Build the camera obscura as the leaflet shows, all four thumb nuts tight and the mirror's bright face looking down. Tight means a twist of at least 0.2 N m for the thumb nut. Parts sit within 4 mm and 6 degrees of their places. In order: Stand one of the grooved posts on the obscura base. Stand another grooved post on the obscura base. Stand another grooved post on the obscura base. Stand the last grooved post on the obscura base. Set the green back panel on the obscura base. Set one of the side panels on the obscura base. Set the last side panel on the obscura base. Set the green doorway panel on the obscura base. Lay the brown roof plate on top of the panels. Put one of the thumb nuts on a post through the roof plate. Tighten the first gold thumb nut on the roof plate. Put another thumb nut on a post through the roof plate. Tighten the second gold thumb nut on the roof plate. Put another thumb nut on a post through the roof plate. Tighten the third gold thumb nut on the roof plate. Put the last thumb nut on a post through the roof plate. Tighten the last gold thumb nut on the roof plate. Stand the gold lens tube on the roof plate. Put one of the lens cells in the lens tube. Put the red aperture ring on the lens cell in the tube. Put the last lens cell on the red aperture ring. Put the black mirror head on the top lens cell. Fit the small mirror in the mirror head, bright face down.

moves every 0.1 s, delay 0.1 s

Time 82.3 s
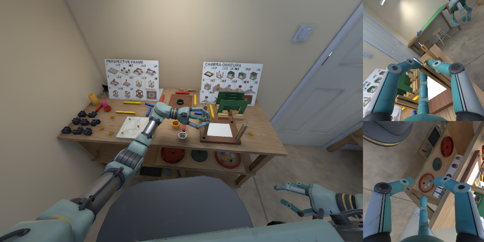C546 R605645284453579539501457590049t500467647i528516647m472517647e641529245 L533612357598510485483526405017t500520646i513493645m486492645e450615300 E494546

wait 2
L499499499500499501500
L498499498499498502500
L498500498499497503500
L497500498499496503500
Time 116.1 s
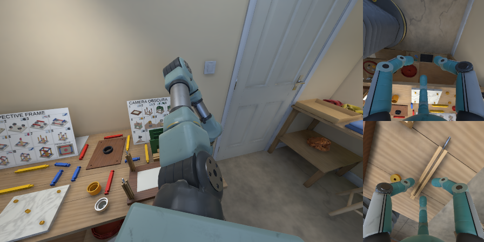C535 R527649361484599504595514527045t500470646i524514646m471516647e497532369 L381614207500600500436500423049t500533647i528484646m472484647e403565141 E420535

R495495521496501490500m502500500
R501505515495501496500
R504506510496500499500
hold
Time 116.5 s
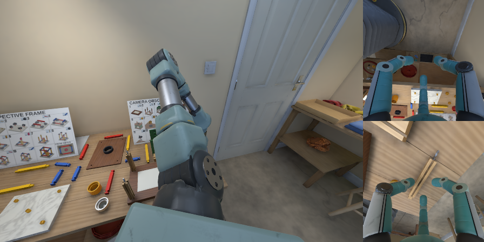C535 R525643369500600502597500526042t500470646i525514646m475515646e487527366 L381614207500600500436500423049t500533647i528484646m472484647e404565141 E420535

hold
L500499498
hold
hold
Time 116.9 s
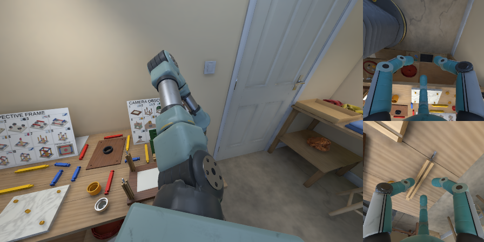C535 R525644370500600500596500526042t500470646i525514646m475515646e486527366 L381614207500600500436500423049t500533647i528484646m472484647e403565141 E420535

hold
R500507498
R499515497500499501500
R499523496
